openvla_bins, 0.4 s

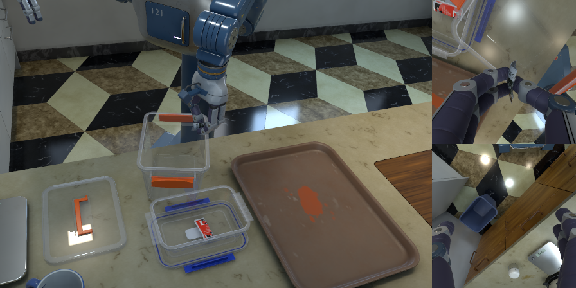R -507 -334 943, -8 75 65, 90 34 -27, 126, tips 0 -75 146, 12 74 147, -12 74 147. L -26 -38 880, -11 74 66, -67 -55 50, 0, tips 0 15 143, 12 1 146, -12 3 145. Camera 723, 8 -75 -65

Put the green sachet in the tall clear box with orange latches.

128 128 128 128 128 128 255 128 128 128 128 128 128 128 128 128 99 135 132 120 169 166 0 128 128 128 128 128 128 128 128 128
